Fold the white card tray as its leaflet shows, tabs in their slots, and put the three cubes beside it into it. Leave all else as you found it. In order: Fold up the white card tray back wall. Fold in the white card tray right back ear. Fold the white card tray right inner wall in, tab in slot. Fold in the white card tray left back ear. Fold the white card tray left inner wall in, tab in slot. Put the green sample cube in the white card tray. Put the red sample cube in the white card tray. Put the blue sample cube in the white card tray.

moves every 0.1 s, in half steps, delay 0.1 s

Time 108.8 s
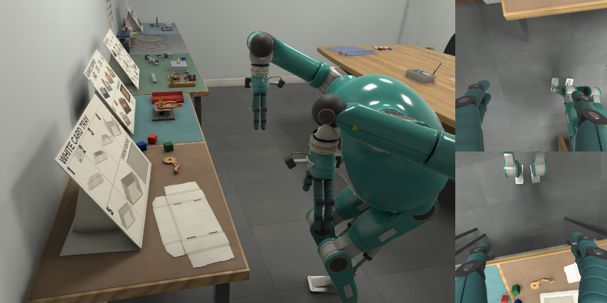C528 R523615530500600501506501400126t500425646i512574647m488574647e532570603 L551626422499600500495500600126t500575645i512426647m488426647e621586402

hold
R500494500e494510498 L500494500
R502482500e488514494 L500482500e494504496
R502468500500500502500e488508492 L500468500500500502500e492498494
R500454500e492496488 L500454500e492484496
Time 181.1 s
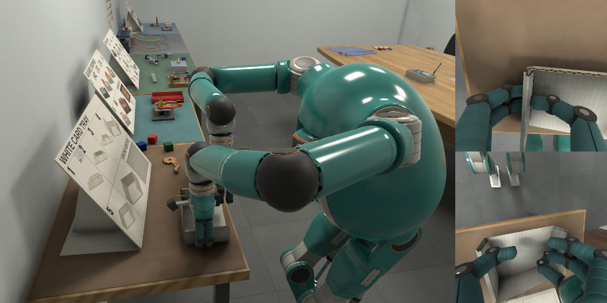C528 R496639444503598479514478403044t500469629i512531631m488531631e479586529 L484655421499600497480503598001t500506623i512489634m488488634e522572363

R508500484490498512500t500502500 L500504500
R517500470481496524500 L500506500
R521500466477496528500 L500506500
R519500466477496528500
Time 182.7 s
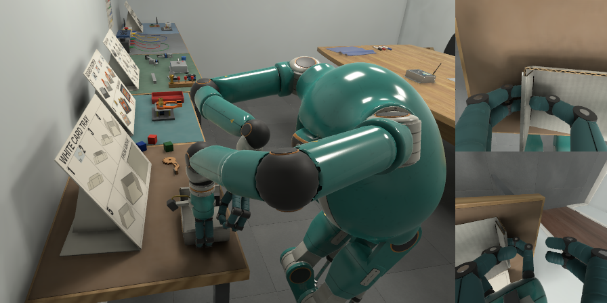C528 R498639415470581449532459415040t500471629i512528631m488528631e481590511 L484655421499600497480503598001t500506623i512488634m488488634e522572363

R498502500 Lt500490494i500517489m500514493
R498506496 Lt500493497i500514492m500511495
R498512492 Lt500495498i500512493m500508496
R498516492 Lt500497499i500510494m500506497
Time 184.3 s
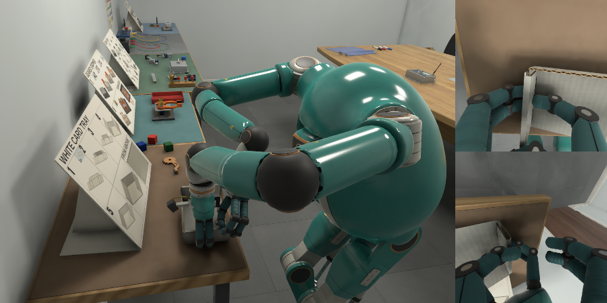C528 R497643415469581450533460415034t500477626i512528631m488528631e482593512 L484656421499600497480503598003t500510626i512490633m488489633e522572363

Rt500483508
R500524502t500480508i500502500m500502500 Li500503499m500502499
R502520496496504496500t500479507 Lt500499500i500501500m500501500
R504514494496506494500t500479507 Lt500501500i500499500m500499500
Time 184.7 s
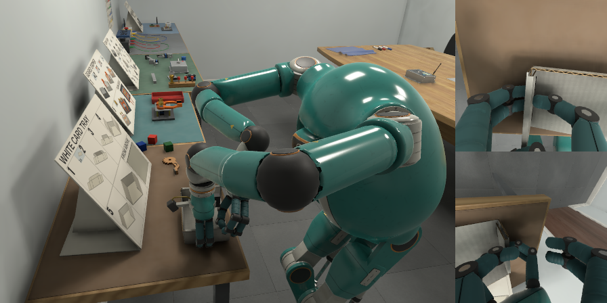C528 R497643415469581450533460414039t500473628i512529631m488529631e482592511 L484656421499600497480503598003t500510627i512491633m488490633e522572363

R508498502t500482506 Lt500502500i500497500m500497500
R514484516 Lt500504500i500496500m500496500
R521482544t500491502e491492536 Lt500505501i500494500m500494500
R524484569t500498500e487488556 Lt500515501i500486498m500487498
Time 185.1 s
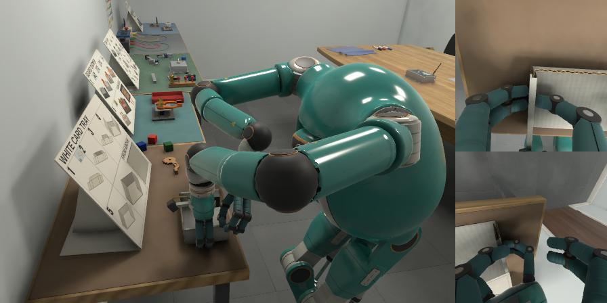C528 R500640417469581451530459414057t500455634i512530631m488530631e481591513 L484656421500600497480503598009t500513627i512487633m488487633e522572363

R518488584t500511497 L500500500498500500500t500519502i500483498m500483498
R506490592500502498500t500514496 Lt500513502m500487498
R482496592504514494500t500512496
R460502591508526490500 L500500498i500497499
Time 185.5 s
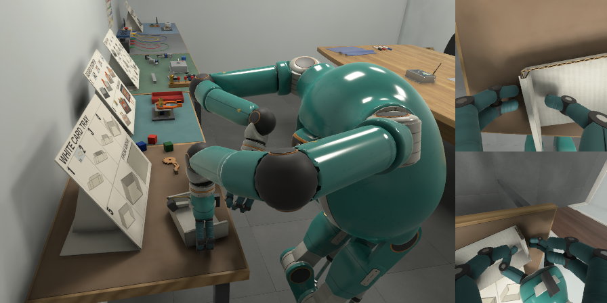C528 R502637436469581450528458414048t500465631i512530631m488530631e479589530 L484656421499600496480504598042t500530629i512471631m488471631e522572364

R450504589510532488500 L502500498t500501500
R448504589512532488500
R450506589512532488500
R450504587510532488500e516476574 L500494500
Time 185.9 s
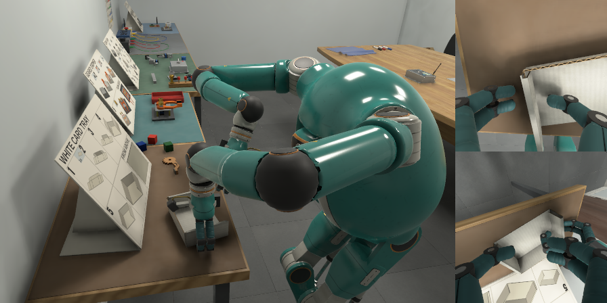C528 R492638457466587464504463407044t500469630i512530631m488530631e481586548 L484656421499600496480504598045t500531629i512470631m488470631e522572363

R450504589510532488500 L500470500
R448504589510532488500 L500446500
R450504587510532488500 L502438500
R448504587510530488500 L504436492
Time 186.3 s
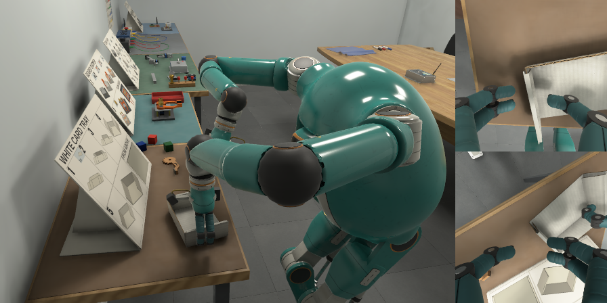C528 R480639477467592479477471407044t500469630i512530631m488530631e486582565 L484648421499600496480503598045t500531629i512470631m488470631e524567362

R448504589508530488500 L515440466
R448504589506532486500 L525442441
R450504589504532486500 L530444431
R448502589500532486500e541476555 L530448427502500498500
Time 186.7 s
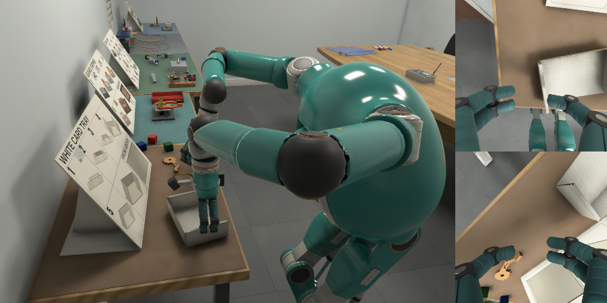C528 R469640498474596491453479414044t500469630i512530631m488530631e495578579 L488634412499600497480503598045t500531629i512470631m488470631e535560354

R448504589500530486500 L534464423502500498500
R446504589500530486500 L536478419e581488456
R446504591500532486500 L538484415e585490460
R446504593500532484500 L538484413502500500500e589492466
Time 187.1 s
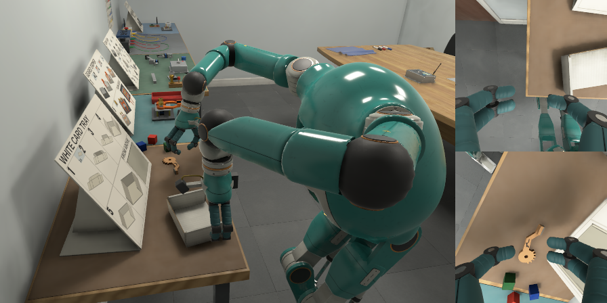C528 R458640518483598496432485428044t500469630i512530631m488530631e502574588 L496626394500600498480502598045t500531629i512470631m488470631e553557344

R448504591500532484500 L538484413e589494472
R448502591500530486500 L532484423
R446506591500530486500 L519492454500500498500
R452506583502528488500
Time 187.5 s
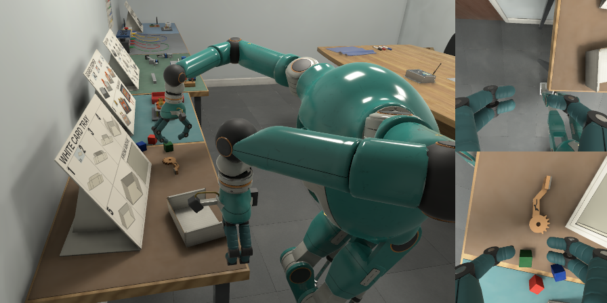C528 R447641539495600498416495446044t500469630i512530631m488530631e505574590 L504623377500600500480500598045t500531629i512470631m488470631e568556339

R471504547502516494500
R492500514500506498500
hold
hold
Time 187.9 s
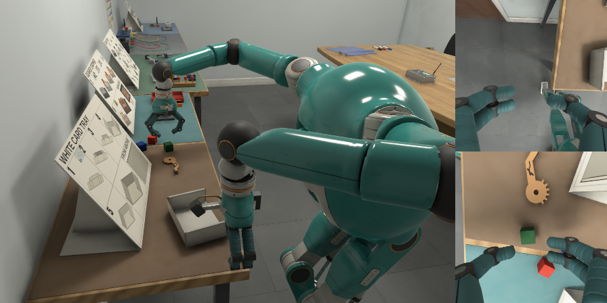C528 R443642548500600499410499456044t500469630i512530631m488530631e505574590 L504623376500600500480500598045t500531629i512470631m488470631e568556339

hold
hold
L500502502
R500500500
hold
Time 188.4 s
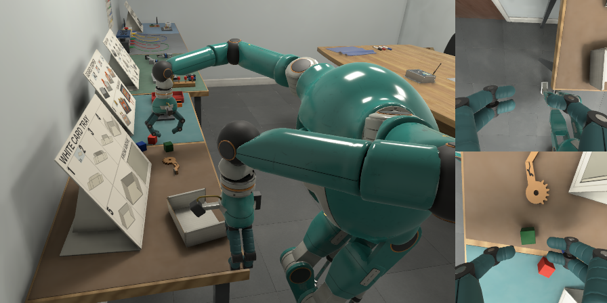C528 R443642548499600499410499456044t500469630i512530631m488530631e505574590 L504623377500600500480501598045t500531629i512470631m488470631e568556339

hold
R502526502502496500500t500499500i500501500m500501500
R502554504504494498500
R502568502502496498500
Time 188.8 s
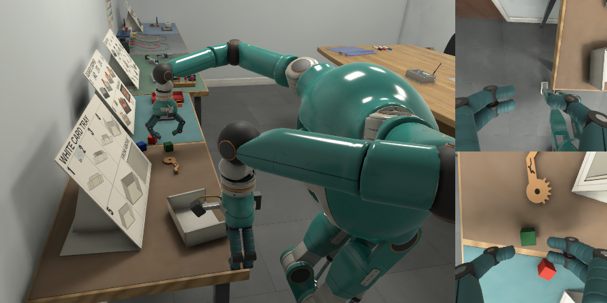C528 R443647548500600500411500454045t500468629i512531631m488530631e504577589 L504623377500600500480501598045t500531629i512470631m488470631e568556339

R500564500
R502540500e498508498
hold
hold
